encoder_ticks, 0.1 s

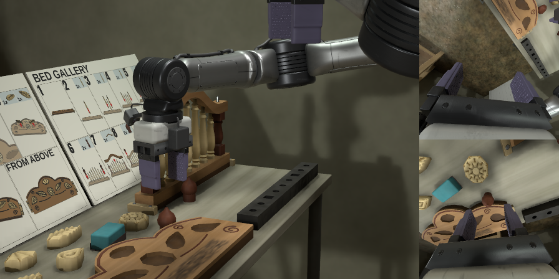R joints 74 44 -76 83 79 -91 88, 599 -304 103, -1 0 -100, -78 -62 0, 56. L joints 96 2 -65 89 96 -115 90, 443 -76 364, 0 0 -100, 0 -100 0, 94. Torso joints 340. Base. Camera 729 793 419, -18 -96 -22, -98 19 -1
2892,2553,1180,2987,2946,1010,3051,56,3137,2068,1304,3065,3140,742,3074,94,340,0,0,2048

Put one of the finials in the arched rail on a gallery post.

2874,2541,1170,2969,2931,1038,3056,56,3137,2068,1304,3065,3140,743,3074,94,340,0,0,2048
